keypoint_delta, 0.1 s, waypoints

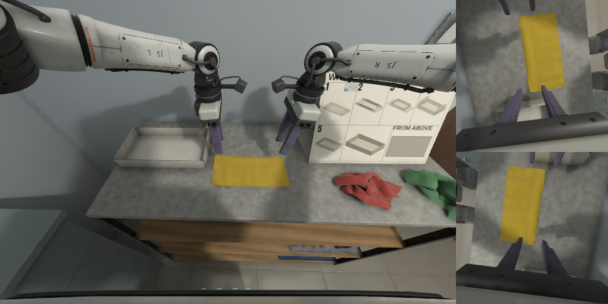R 182 379 370, -11 99 -5, 2 5 100, 50. L -30 380 374, 11 99 -5, -2 -5 -100, 50. Base. Head 0 49. Camera 1353, 0 75 66, 100 0 0

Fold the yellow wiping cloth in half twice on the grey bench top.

R501499501500501498500501498 L500499500500499499500500499 B500500500 E501500
